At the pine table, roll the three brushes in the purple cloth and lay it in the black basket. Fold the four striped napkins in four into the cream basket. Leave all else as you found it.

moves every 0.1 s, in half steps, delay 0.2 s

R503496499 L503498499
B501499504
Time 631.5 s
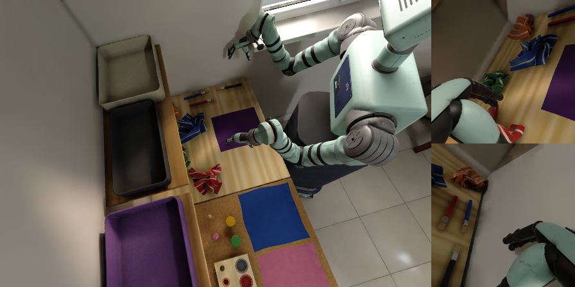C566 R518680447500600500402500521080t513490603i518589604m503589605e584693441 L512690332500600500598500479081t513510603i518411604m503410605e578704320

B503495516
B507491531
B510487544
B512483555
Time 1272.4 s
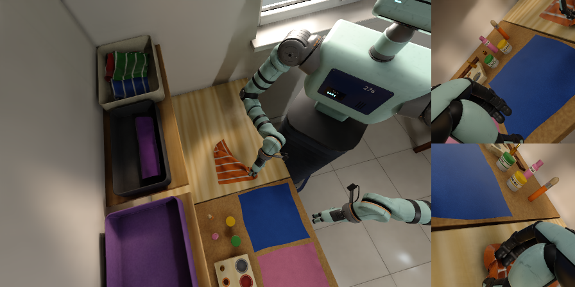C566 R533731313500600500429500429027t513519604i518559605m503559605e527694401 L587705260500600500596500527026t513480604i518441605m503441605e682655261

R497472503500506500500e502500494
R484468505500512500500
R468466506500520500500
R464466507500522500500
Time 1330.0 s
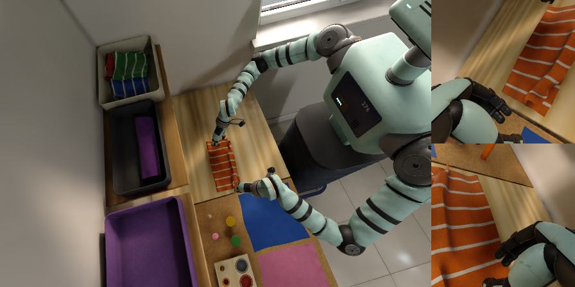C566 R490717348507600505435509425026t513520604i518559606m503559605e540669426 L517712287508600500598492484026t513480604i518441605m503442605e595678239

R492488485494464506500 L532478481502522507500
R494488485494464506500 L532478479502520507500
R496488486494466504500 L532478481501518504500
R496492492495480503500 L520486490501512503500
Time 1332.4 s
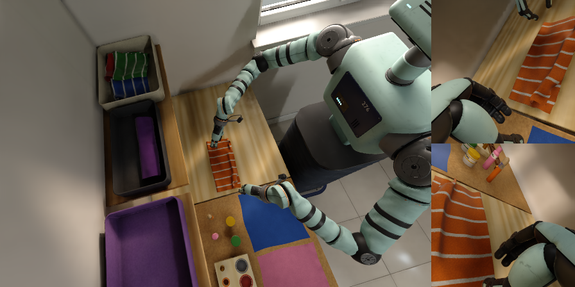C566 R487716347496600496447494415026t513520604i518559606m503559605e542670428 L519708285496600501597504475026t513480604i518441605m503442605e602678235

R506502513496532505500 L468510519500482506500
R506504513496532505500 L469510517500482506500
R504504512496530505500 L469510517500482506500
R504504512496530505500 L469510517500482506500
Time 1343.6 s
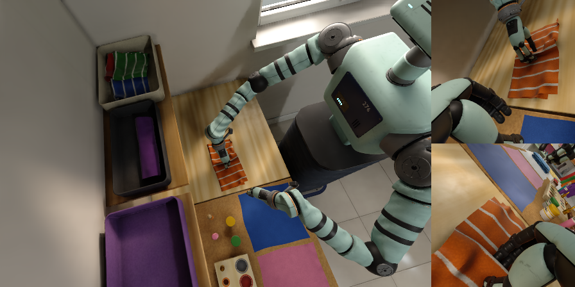C566 R495733327501600499531499405018t513522604i518553606m503554605e534668397 L528705280500600500591500459026t513480604i518441605m503442605e608673228

Rt500505500m500496500
Rt500505500i500495500m500496500
Rt500506500i500493499m500496500
Rt500507499m500495500
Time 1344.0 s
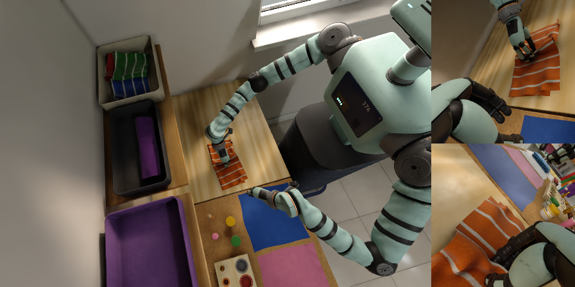C566 R495733328501600500531499405010t512526605i518547606m503550605e534668397 L528705280500600500591500459026t513480604i518441605m503442605e608673228

Rt500507499i500494498m500495500
Rt501508499m500495500
Rt501502500m500495500
Rm500494500
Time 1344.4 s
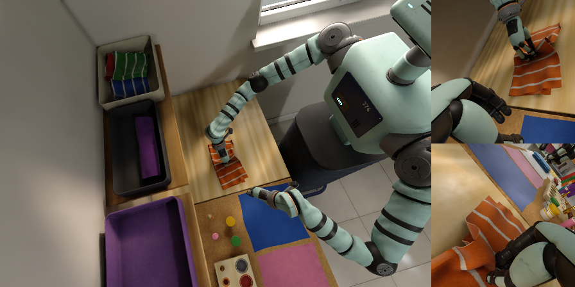C566 R495733328501600500531499405001t512529605i518542605m503545605e534668397 L528705280500600500591500459026t513480604i518441605m503442605e608673228

Rt501506498i499500500m500498499
Rt501511497i499497499m500498498
R503494505t501516495i498494498m501497497
R503484503
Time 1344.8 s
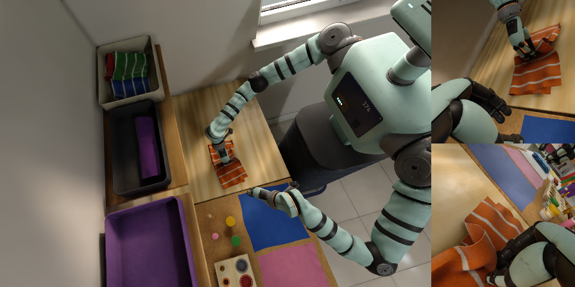C566 R495733327501600500531499405001t512528606i519541605m503541606e534668397 L528705280500600500591500459026t513480604i518441605m503442605e608673228

R502478501
R501476503m500496498
R503476503
R502476501
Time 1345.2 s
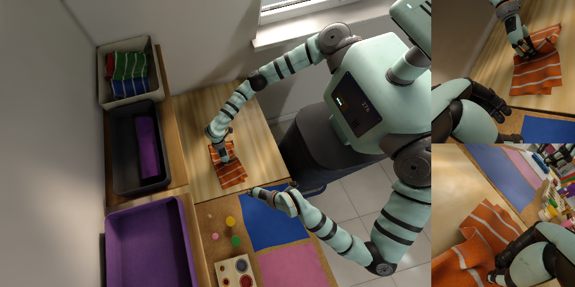C566 R495731328501600500531499405000t512530605i517542605m504543605e534667398 L528705280500600500591500459026t513480604i518441605m503442605e608673228

R501476503
R501476503
R502484501
hold
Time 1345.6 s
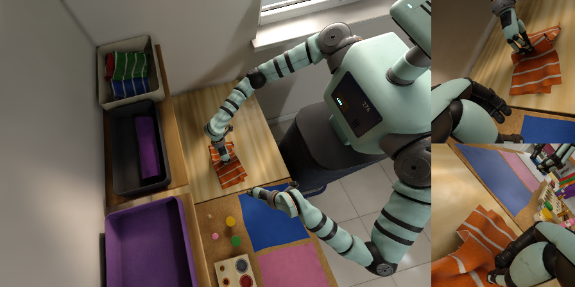C566 R495726328501600500531499405000t512530605i517542605m503543605e533666401 L528705280500600500591500459026t513480604i518441605m503442605e608673228

hold
R501484503
R501470503
R501466503e489480509
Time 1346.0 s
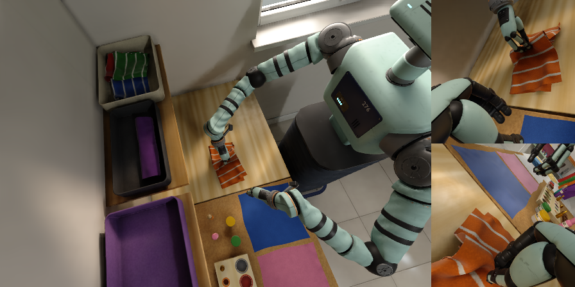C566 R495725328501600500531499405000t512530605i517542605m503543605e532665401 L528705280500600500591500459026t513480604i518441605m503442605e608673228

R501466503
R502466501
R502466501
R502466501
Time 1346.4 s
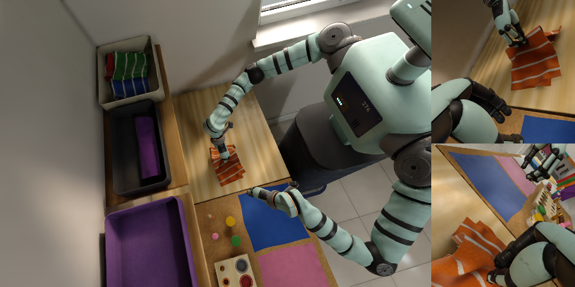C566 R495718328500600500531500405000t512530605i517542605m503543605e530661404 L528705280500600500591500459026t513480604i518441605m503442605e608673228

R502466501
R501462503
R501460503
R501458503
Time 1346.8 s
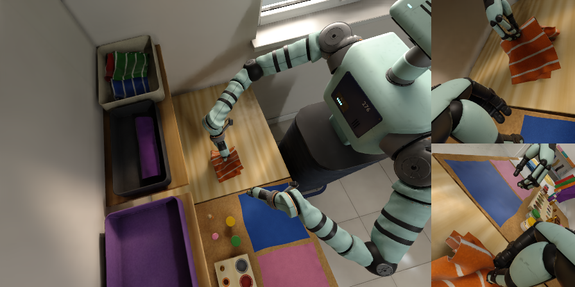C566 R495711328501600500531500405000t512530605i517542605m503543605e529658406 L528705280500600500591500459026t513480604i518441605m503442605e608673228

R502458501
R502458501
R502456501
R502458501
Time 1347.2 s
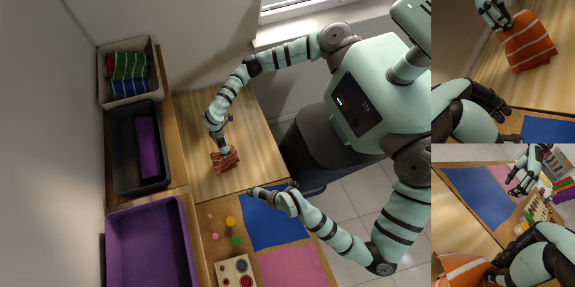C566 R495703328501600500531499405000t512530605i517542605m503543605e527654407 L528705280500600500591500459026t513480604i518441605m503442605e608673228

R504462501
R504476501
hold
hold
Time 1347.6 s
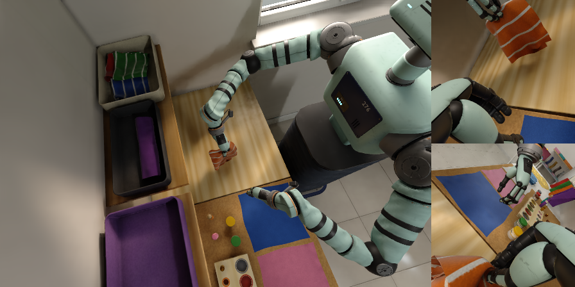C566 R495694328501600500531499405000t512530605i517542605m503543605e525650409 L528705280500600500591500459026t513480604i518441605m503442605e608673228

hold
hold
hold
R501496503
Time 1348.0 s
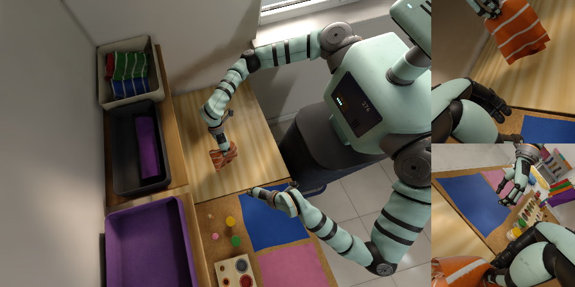C566 R495693328501600500531499405000t512530605i517542605m503543605e525650409 L528705280500600500591500459026t513480604i518441605m503442605e608673228

hold
hold
hold
hold
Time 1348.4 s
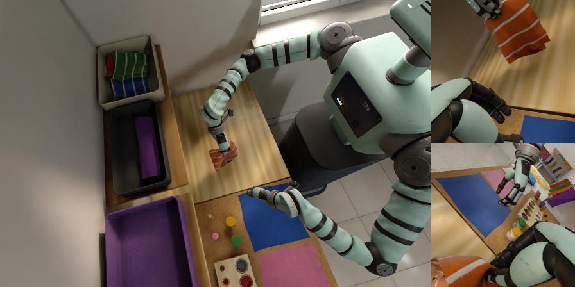C566 R495693328501600500531499405000t512530605i517542605m503543605e525650409 L528705280500600500591500459026t513480604i518441605m503442605e608673228

hold
hold
hold
hold
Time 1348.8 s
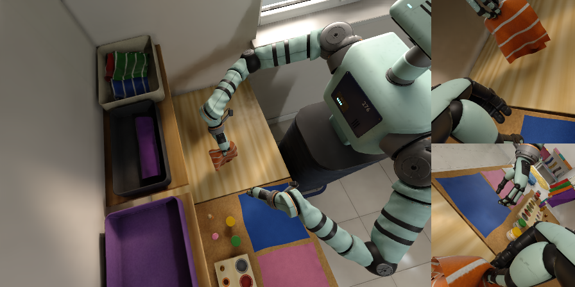C566 R495693328501600500531499405000t512530605i517542605m503543605e525650409 L528705280500600500591500459026t513480604i518441605m503442605e608673228

hold
hold
hold
hold
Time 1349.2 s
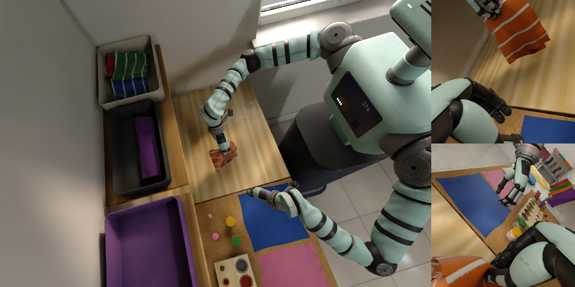C566 R495693328501600500531499405000t512530605i517542605m503543605e525650409 L528705280500600500591500459026t513480604i518441605m503442605e608673228

hold
hold
hold
hold
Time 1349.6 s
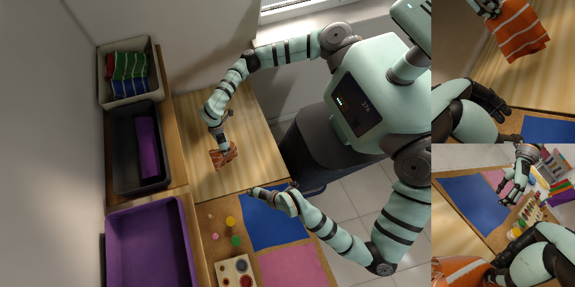C566 R495693328501600500531499405000t512530605i517542605m503543605e525650409 L528705280500600500591500459026t513480604i518441605m503442605e608673228

hold
hold
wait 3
R494472517497510501500
R484446535494520500500
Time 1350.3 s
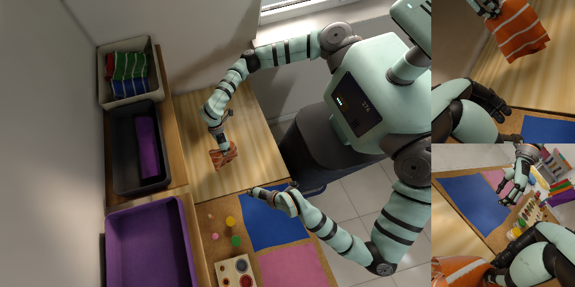C566 R495693328501600500531499405000t512530605i517542605m503543605e525650409 L528705280500600500591500459026t513480604i518441605m503442605e608673228

R481436542492524499500
R481434542492526499500
R480434542494526498500
R478436539494524498500
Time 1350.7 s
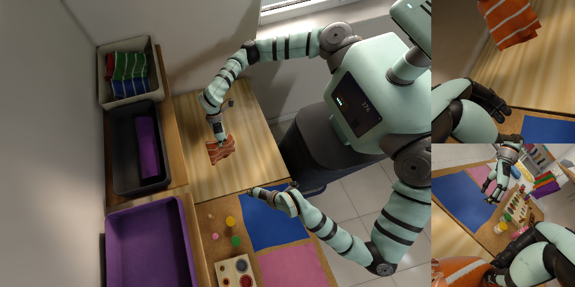C566 R491682335500600495516495401000t512530605i517542605m503543605e526646417 L528705280500600500591500459026t513480604i518441605m503442605e608673228

R478436539494524498500
R481436538492524499500
R486434529491526501500
R492434518490528503500
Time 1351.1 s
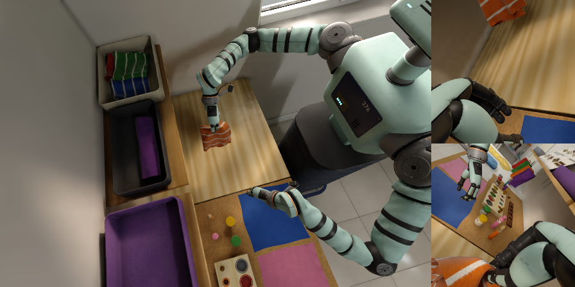C566 R486669343500600490497490401000t512530605i517542605m503543605e527639426 L528705280500600500591500459026t513480604i518441605m503442605e608673228

R494436513490528503500
R492436512489526502500
R492436512489526502500
R492436512490528505500
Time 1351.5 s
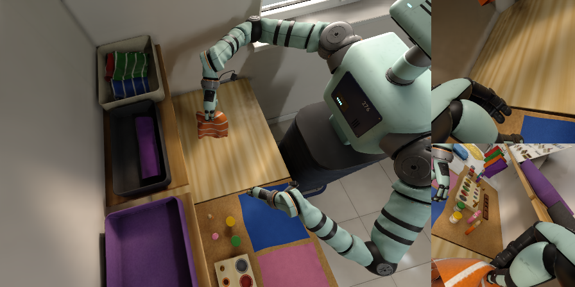C566 R484655347495598483477483404000t512530605i517542605m503543605e529632434 L528705280500600500591500459026t513480604i518441605m503442605e608673228

R494434513490528505500
R494434513489528502500
R494436513490528503500
R492436510490528505500
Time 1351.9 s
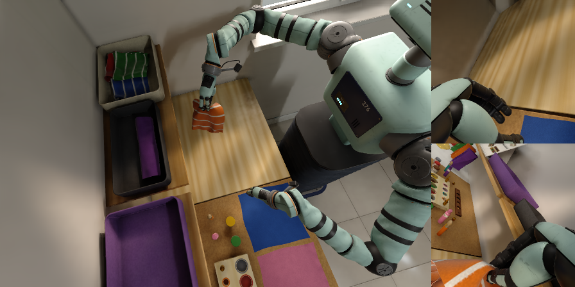C566 R482641349488597477458474413000t512530605i517542605m503543605e531626438 L528705280500600500591500459026t513480604i518441605m503442605e608673228

R487434513489528507500
R481432513490530509500
R479432512492530512500
R479434512492530512500
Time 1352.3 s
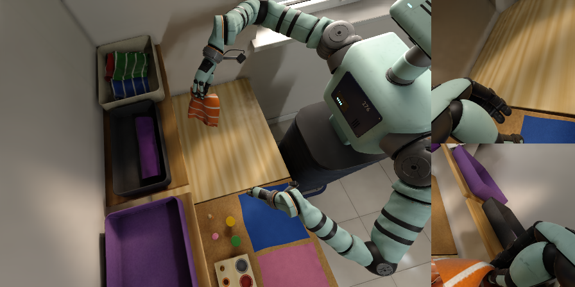C566 R478627352479594473441466427000t511530605i517542605m503543605e533619441 L528705280500600500591500459026t513480604i518441605m503442605e608673228

R478434514490530511500
R478434514490530511500
R479434512492530510500
R477434511492530510500
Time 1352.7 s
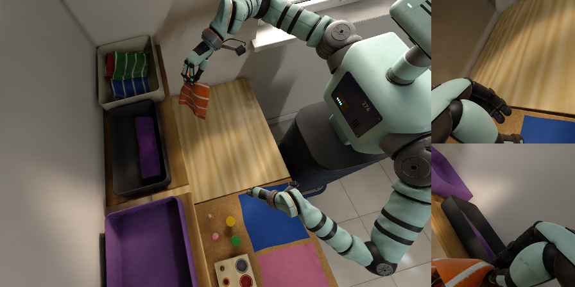C566 R472613354465590473429456445000t511530605i517542605m503543605e533612440 L528705280500600500591500459026t513480604i518441605m503442605e608673228

R466438512494528511500
R458444513496524511500
R455448514497524509500
R452452516497522509500
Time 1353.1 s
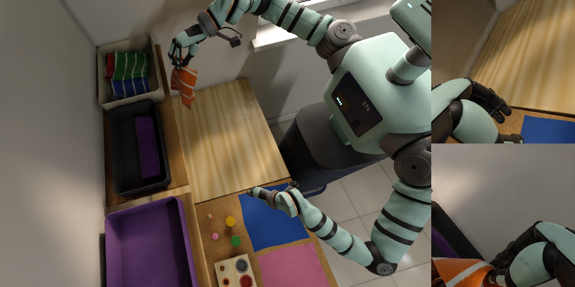C566 R465599357453586478423448463000t511530605i517542605m503543605e532606436 L528705280500600500591500459026t513480604i518441605m503442605e608673228

R444464515497520508500
R440476515498518506500
R463488511501512504500
R489496502
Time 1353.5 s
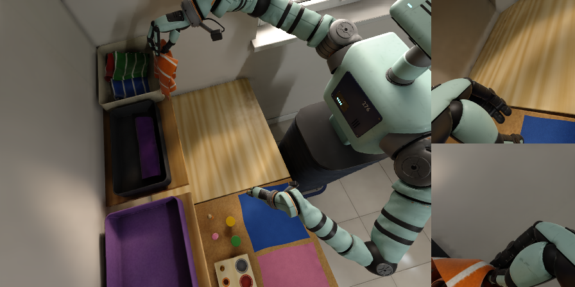C566 R452590360446583484421444477000t511530605i517542605m503543605e529603429 L528705280500600500591500459026t513480604i518441605m503442605e608673228

hold
R504498501499500502500
hold
hold
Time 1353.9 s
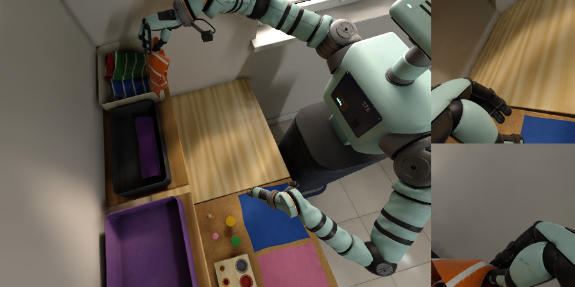C566 R449589361444582486421442480000t511530605i517542605m503543605e528603426 L528705280500600500591500459026t513480604i518441605m503442605e608673228

hold
hold
R504496501
R505496504
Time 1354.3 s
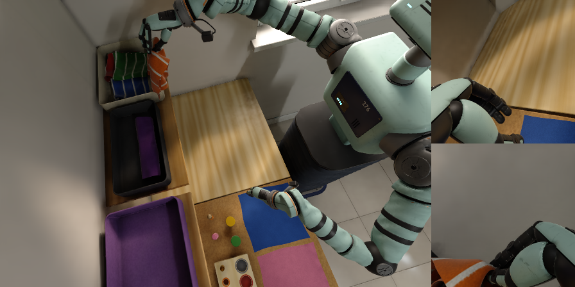C566 R449590361444582486421442480000t511530605i517542605m503543605e528603426 L528705280500600500591500459026t513480604i518441605m503442605e608673228

R504496506 B500500502
R504496508500502500500 B500499503
R503496510e504494506 B500499504
R504498514500502500500 B499499506
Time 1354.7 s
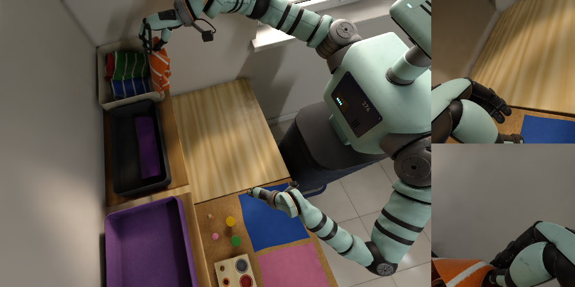C566 R449589361444582486421442480000t511530605i517542605m503543605e528603426 L528705280500600500591500460026t513480604i518441605m503442605e608673228

R504498514500502500500 B499498508
R505496516500504500500 B499498508
R506496521500504500500 B499498509
R506498521500504500500 B499497511
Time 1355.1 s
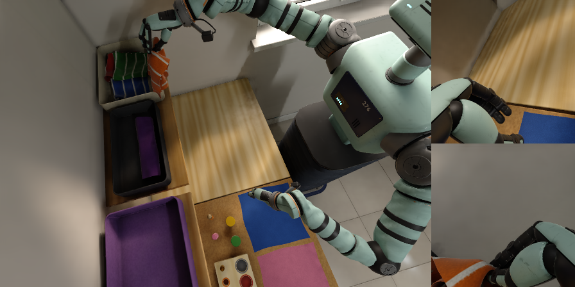C566 R449589361444582486421442480000t511530605i517542605m503543605e527602427 L530705279500600500592500461026t513480604i518441605m503442605e611673228

R505498523500506500500 B499497512
R504496527500506500500 B499497513
R506496527500506500500 B499496514
R507496528500506500500 B499496515
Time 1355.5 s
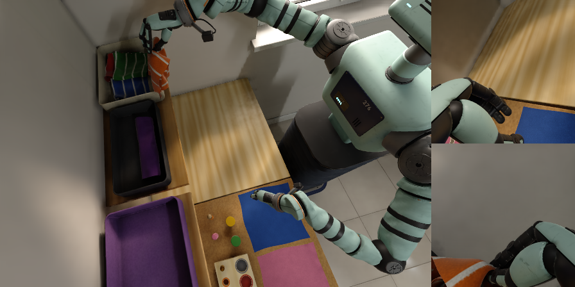C566 R449590361444582486421442481000t511530605i517542605m503543605e526602428 L532705277500600500594500465026t513480604i518441605m503442605e614673229

R506496532500506500500 B499496516
R506498534500506500500 B499496517
R507498536500508500500 B498496518
R507496536500508500500 B498496519
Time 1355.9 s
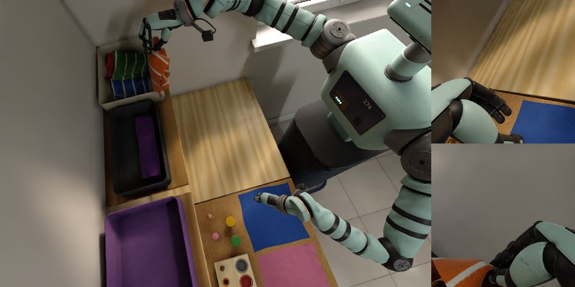C566 R449589361444582486421442480000t511530605i517542605m503543605e524602429 L536705275500600500595500469026t513480604i518441605m503442605e620673231

R509494537500508500500 B499495520
R508496539501508498500 B499495521
R505498542501508498500 B498495521
R507498542500510500500 B498495522
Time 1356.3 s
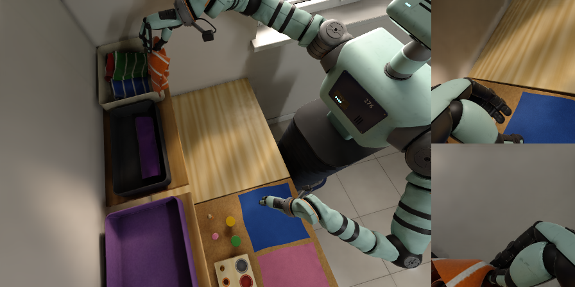C566 R449589361444581486421442480000t511530605i517542605m503543605e521602430 L540705272500600500597500475026t513480604i518441605m503442605e627673233

R509496543500510500500 B498494522
R509496543500510500500 B498494522
R508496545500510500500 B498495523
R508498545500508500500 B498495524
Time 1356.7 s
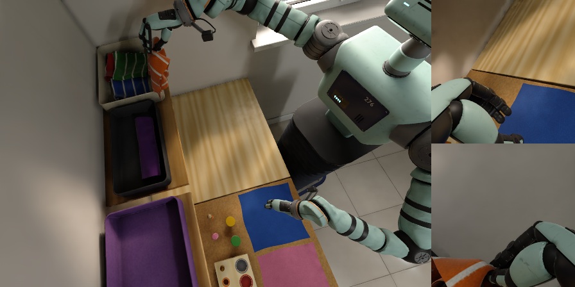C566 R449589361444582486421442481000t511530605i517542605m503543605e519602432 L546705269500600500598500481026t513480604i518441605m503442605e634673236

R509498543500508500500 B498494524
R508496545500510500500 B498494524
R507496547500510500500 B498494524
R507496547502510501500 B498494525
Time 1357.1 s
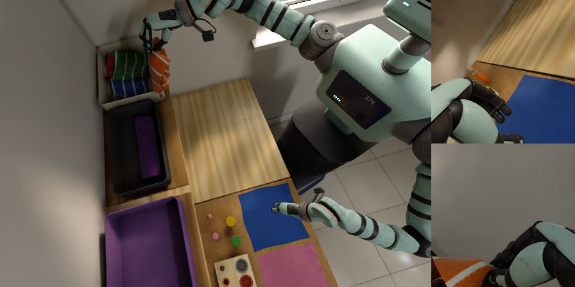C566 R449589361444581485421442480000t511530605i517542605m503543605e516602434 L552705266500600500599500489026t513480604i518441605m503442605e643673240

R508496545503510499500 B498494525
R508496545501510498500 B498494524
R508496545500510500500 B499494524
R507496547500510500500 B499494524
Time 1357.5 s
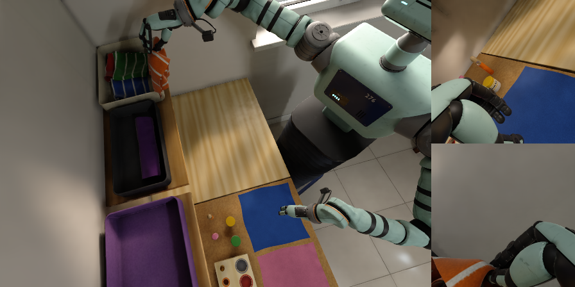C566 R449589361444582486421442480000t511530605i517542605m503543605e513601434 L558705264500600500600500496026t513480604i518441605m503442605e651673244

R506498544500510500500 B498494524
R509498543500510500500 B498494523
R510496546500510500500 B498495523
R509496543500510500500 B498495523
